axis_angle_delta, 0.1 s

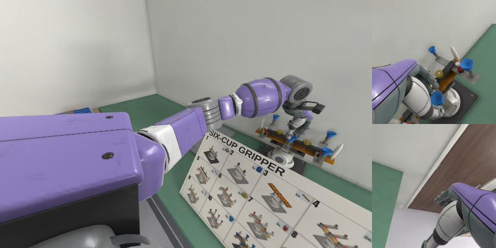R 380 -438 475, 0 0 -100, 98 -18 0, 96, tips 15 -12 123, 21 106 124, 4 106 125, -13 107 122. L 703 245 212, 0 -3 -100, -100 10 0, 36, tips 15 -21 124, 24 -72 125, 6 -72 125, -10 -40 66. Base. Head 63 32. Camera 127 80 516, 39 76 -52, 89 -45 0

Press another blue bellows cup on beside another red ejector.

right position: 0.0 0.0 0.0; thumb: 0.0 0.0 0.0
left position: -0.1 0.0 0.9; rotation: 0.70 -0.71 0.00 1.6; gripper: 3.6; thumb: 0.0 0.1 0.0; index: 0.0 0.1 0.0; middle: 0.0 0.1 0.0; ring: 0.0 0.0 0.0
base: 0.0 0.0 0.0
head: -0.1 0.0
